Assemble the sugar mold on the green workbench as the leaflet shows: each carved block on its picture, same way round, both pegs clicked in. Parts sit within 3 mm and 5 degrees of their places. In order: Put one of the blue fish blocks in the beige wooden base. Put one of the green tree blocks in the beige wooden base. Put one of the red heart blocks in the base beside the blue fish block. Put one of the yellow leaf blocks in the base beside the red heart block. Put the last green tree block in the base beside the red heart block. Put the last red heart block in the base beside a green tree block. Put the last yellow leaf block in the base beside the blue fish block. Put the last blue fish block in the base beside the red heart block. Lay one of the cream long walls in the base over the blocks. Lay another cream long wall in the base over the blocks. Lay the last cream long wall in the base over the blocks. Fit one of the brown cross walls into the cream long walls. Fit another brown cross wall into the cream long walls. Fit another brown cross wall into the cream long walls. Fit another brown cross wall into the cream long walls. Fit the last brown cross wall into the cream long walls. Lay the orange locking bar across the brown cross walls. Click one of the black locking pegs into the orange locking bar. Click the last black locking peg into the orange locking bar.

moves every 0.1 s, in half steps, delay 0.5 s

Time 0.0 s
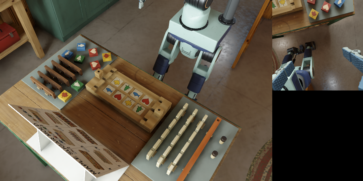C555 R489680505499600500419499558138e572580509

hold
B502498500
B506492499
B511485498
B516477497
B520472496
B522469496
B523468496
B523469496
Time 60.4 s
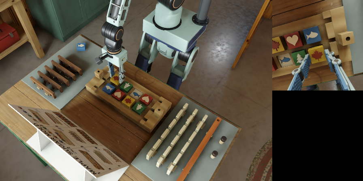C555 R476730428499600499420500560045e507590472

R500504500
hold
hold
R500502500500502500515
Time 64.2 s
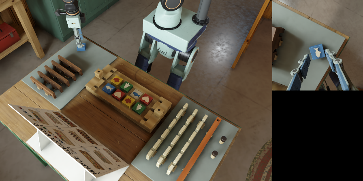C555 R422732491499600500493500600050e484599494

R500506500
hold
hold
R500500500500500500477
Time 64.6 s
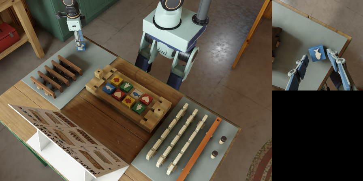C555 R422737491499600500493500600060e481601494

hold
hold
hold
hold
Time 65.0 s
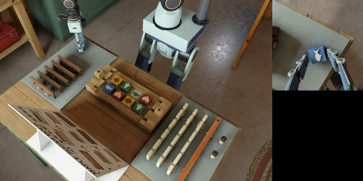C555 R422739491500600499492500600060e479602494

hold
R500494500
R500482500
R502468498
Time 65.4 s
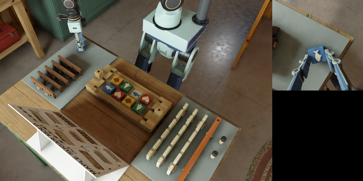C555 R422739491500600500492500600045e479602494

R506452494500496500500
R523452477500480500500
R548460449500456500500
R564474432500442498500
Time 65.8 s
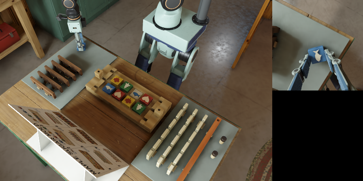C555 R422738491500600500492500600045e480602494

R570480424500438498500
R570486424500436498500
R572488424500434500500
R572490424500434500500
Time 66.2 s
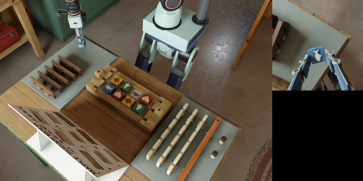C555 R426729488499600499481501598045e486597494

R572492426500436498500
R570494424500436498500
R570494424498436498500
R570496424498438498500
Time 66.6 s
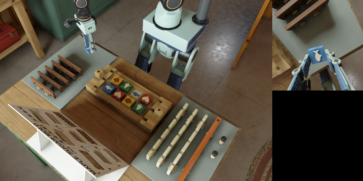C555 R441725471499600500438500578045e497591491

R572496424498436498500e512498490
R572498424500436500500
R572498424500434500500
R573500422498434498500
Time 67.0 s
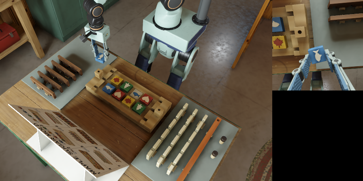C555 R457723454499600500408499539045e504587488

R568502424498436498500
R570506424498436500500
R570508424500436500500
R566512428500440500500
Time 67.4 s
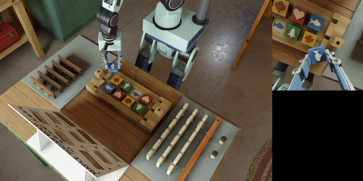C555 R471722440499600500400499497045e508586485

R556518440498450498500
R539524459498466498500
R519530481498484500500
R506526494
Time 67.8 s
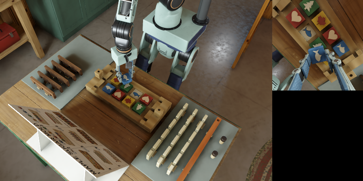C555 R489723421499600500417499444045e508588478

R500512500
R500502502500500500500
hold
hold
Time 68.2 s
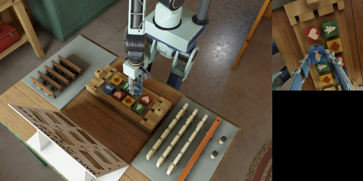C555 R500727410500600500439500421045e506592469

R498508500
R498514500
R500514500
R500510502
R498510502
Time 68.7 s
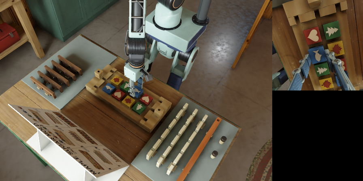C555 R500730409499600499440499420045e505594467

R498508500
hold
hold
R500500500500500500514
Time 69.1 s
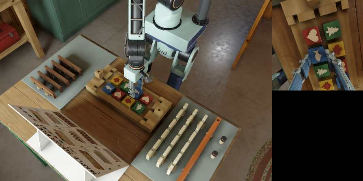C555 R500732409500600500440499420045e504595466

R500502500500500500505
hold
hold
R500498500
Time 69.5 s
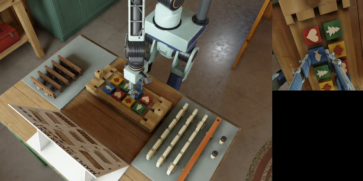C555 R500734410500600500440499420045e503595465

R500488500
R502478500
R502462498500502500500
R504448492500508500500
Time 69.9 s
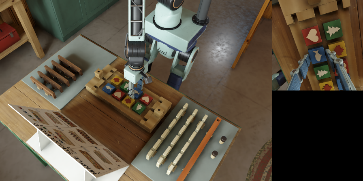C555 R500734410499600500440499420050e503595465

R521450473500526500500
R538460451500546500500
R546470437500558500500
R548478437500560500500
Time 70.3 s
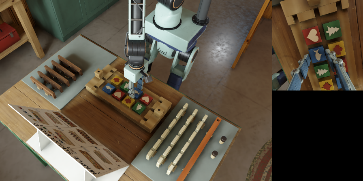C555 R500732409500600499440499420050e504594466

R546484437500560500500
R548488437500560500500
R548494437500560500500
R548496437500560500500
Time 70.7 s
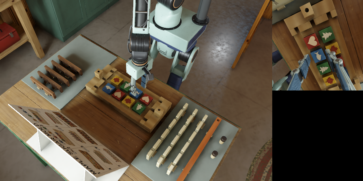C555 R504721404499600499426499433050e510591468

R546500437498560500500
R548504437498562500500
R546510439498560500500
R546518439498560500500
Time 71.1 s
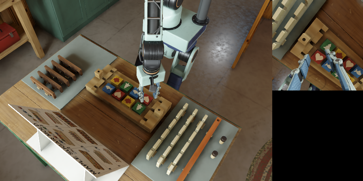C555 R515717390499600500404499473050e516593459

R540528447498552500500
R531534457498540500500
R521536473498526500500e507528470
R510532488500512500500
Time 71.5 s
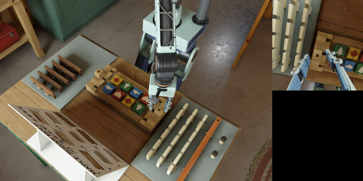C555 R524717378499600500401499514050e522598449

R502516496498504500500
R500504500
hold
R498500500
